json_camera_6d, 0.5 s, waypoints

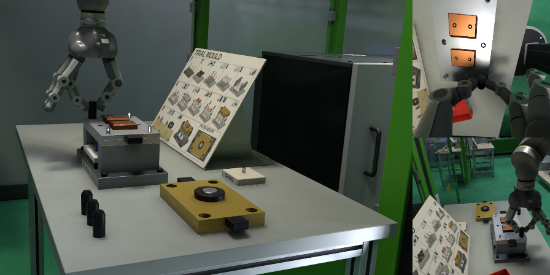R -267 -83 1178, -5 97 22, -90 5 -43, 13, tips 0 -19 174, 30 102 173, 0 17 176, -30 96 176. Camera 340, 5 -97 -22
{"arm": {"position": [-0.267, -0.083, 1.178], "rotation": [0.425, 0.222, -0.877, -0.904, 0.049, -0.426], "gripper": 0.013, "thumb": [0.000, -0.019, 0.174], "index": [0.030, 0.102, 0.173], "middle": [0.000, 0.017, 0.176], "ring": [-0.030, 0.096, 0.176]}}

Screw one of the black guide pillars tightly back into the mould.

{"arm": {"position": [-0.267, -0.084, 1.180], "rotation": [0.265, 0.227, -0.937, -0.963, 0.007, -0.270], "gripper": 0.000, "thumb": [0.000, 0.008, 0.160], "index": [0.030, 0.096, 0.176], "middle": [0.000, -0.024, 0.152], "ring": [-0.030, 0.094, 0.176]}}
